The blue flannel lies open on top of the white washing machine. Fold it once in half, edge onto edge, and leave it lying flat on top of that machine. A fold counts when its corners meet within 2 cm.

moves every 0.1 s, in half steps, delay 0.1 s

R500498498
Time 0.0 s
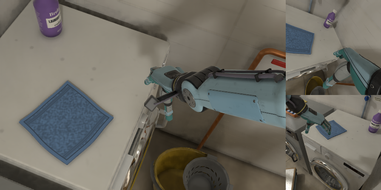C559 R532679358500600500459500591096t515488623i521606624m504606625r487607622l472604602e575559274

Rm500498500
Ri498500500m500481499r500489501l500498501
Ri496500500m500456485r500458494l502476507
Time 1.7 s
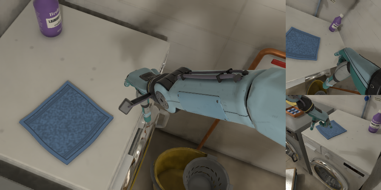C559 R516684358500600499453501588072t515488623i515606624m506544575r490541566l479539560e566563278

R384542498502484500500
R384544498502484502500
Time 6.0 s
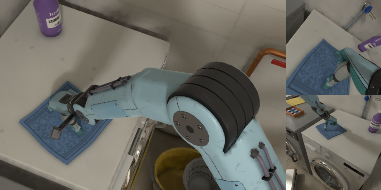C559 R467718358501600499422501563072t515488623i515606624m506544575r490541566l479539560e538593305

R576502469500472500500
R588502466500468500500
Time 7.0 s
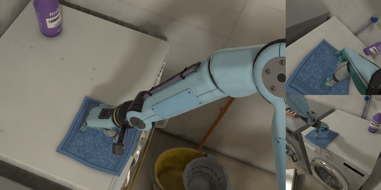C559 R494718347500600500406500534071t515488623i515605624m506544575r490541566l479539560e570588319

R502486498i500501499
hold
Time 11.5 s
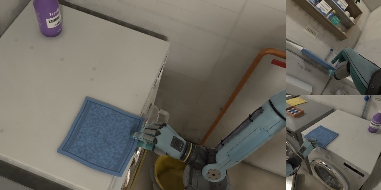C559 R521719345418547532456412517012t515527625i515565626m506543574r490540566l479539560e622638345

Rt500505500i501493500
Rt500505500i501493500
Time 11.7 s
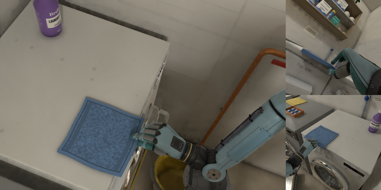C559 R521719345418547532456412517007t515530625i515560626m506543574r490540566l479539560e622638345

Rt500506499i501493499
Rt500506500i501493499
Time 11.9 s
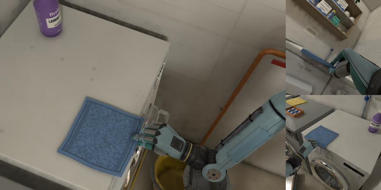C559 R521719345418547532456412517002t515534625i516556626m506543574r490540566l479539560e622638345

Rt500506500i501493499
Ri501493498
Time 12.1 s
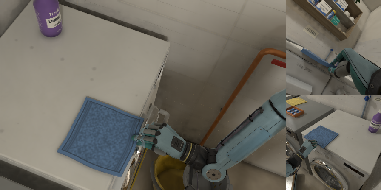C559 R521719345418547532456412517000t516535625i516555626m506543574r490540566l479539560e622638345

Rt499507499i500496499
Rt500510497i501492497r500500499l500500499
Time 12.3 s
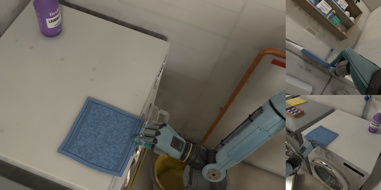C559 R521719345418547532456412517000t515535626i516554626m506543574r490540566l479539560e622638345

Rt501515495i502488496m500500497r500500497l500500497
Rt501517494i503483494l501500497
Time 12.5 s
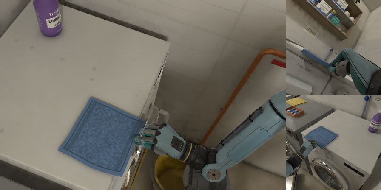C559 R521719345418547532456412517000t515536626i516555626m506544574r490540566l479539560e622638345

Rm500500497r500500497
Rm500500497r500500497l501501497
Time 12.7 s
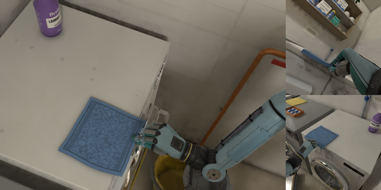C559 R521719345418547532456412517000t515536625i516554626m506544572r490540564l479539558e622638345

Rm500500497
Rm500500497r500500497l500500498
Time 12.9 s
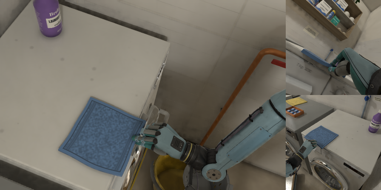C559 R521719345418547532456412517000t515536626i516554626m506544570r490540562l479539556e622638345

Rm500500497r500500497l500500498
Rm500500497l500500498
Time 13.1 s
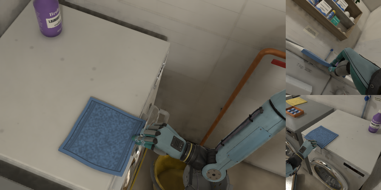C559 R521719345418547532456412517000t515536626i516554626m506544568r490540561l479540555e622638345

R498492500498500494500m500500497r500501497l500501498
R494482500493500484500m500500497l500501498
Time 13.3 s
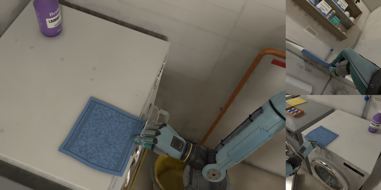C559 R521719345418547532456412517000t515536626i516554626m506544567r491540559l479540554e622638345

R490468501490500473500m500501498r499501498
R486460501485500463500m500501498r499501499l500501499
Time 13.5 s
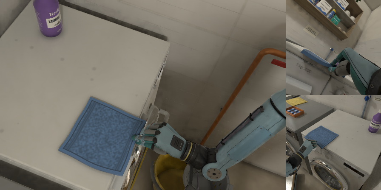C559 R521718345419550531454413518000t515536626i516554626m506544564r491541557l479541552e622635345

R484456503483500457500m500501499
R480454505483500455500r500502499
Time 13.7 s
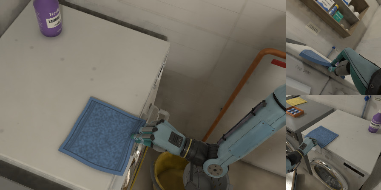C559 R520716345424558529445419521000t515536626i516553626m506545563r490541557l478541551e619625343

R476454506483500453500
R474456508483500453500
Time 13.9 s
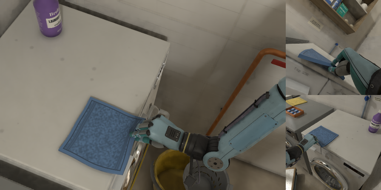C559 R519713346433569526435428525000t515536626i516553626m506545563r490542556l478542551e614612338

R470458508483500453500
R469462510483500453500
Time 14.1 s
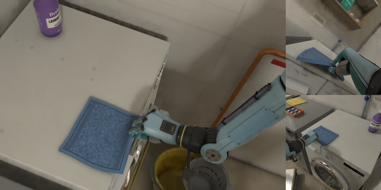C559 R517709346443579522426439528000t515536626i517553626m506545563r490543556l478542551e608600332

R467464510483500455500
R465466511483500455500
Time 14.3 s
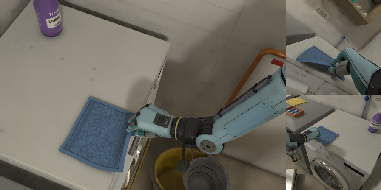C559 R515707347454587517419451531000t516535626i517552626m506545563r490543556l478542551e603590325

R463470513485500455500
R461472513485500453500
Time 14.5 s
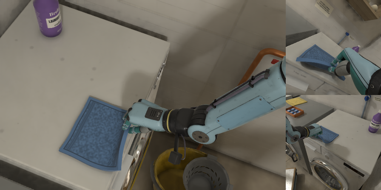C559 R513705348465593512413463533000t516535626i517552626m506545563r490543556l478542551e598583319

R459476513485500453500
R459478515483500453500
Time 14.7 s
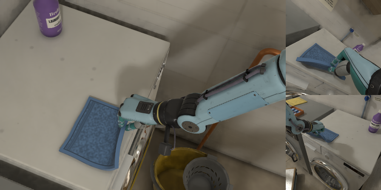C559 R511703349475596509410473534000t516535626i517552626m506545563r490543556l478542551e594580315

R459482515483500453500
R459486517483500453500
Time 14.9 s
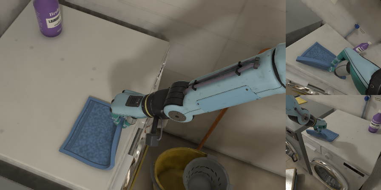C559 R507701350492600503407491535000t516535626i517551626m506545563r490543556l478542551e592579314

R457490515483500455500
R457492515483500455500
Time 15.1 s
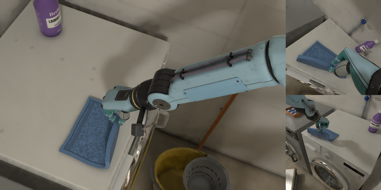C559 R504700352505600498407506536000t516534626i517551626m506545563r490543556l478542551e591581316

R455496513483500455500
R455500513483500453500
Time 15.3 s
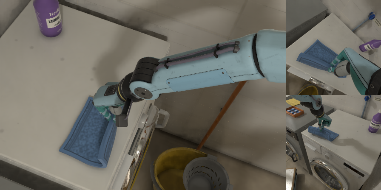C559 R501699353518598493408519535000t516534626i517551625m506545563r490543556l478542551e587585320

R455506513483500453500
R457508513483500453500
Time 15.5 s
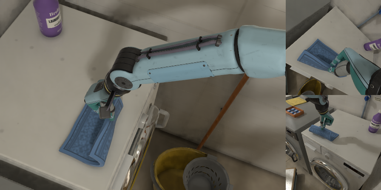C559 R497699354531594488412533534000t516534626i517551625m506545563r490543556l478542551e580589323

R459512513485500453500
R459516513485500455500
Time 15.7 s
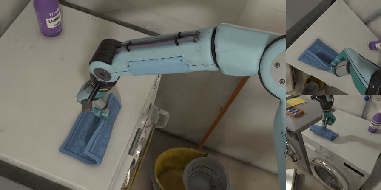C559 R495700355540590484416543532000t516534626i517551625m506545563r490543556l478542551e572594325

R455528515485498459500
R445544518488498469500
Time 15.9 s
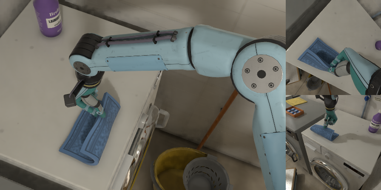C559 R491701357554581479424558529000t516534626i517550625m506545563r490543556l478542551e563600327

R443558518492500478500
R451564517
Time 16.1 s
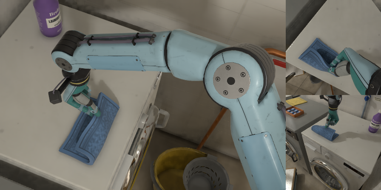C559 R487704358563574475431567526000t516534626i517550625m506545563r490543556l478542551e554609328

R467554512
R482532505
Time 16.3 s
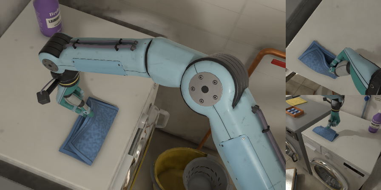C559 R482709360566571474434571525000t516534626i517550625m506545563r490543556l478542551e546617329

hold
hold
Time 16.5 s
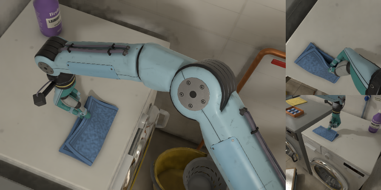C559 R481713361566570474435571525000t516534626i517550625m506545563r490543556l478542551e544621329

hold
hold
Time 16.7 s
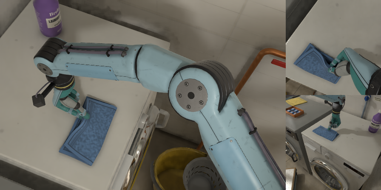C559 R480714361566570474434571525000t515534626i517551625m506545563r490543556l478542551e543621329

hold
R502498500
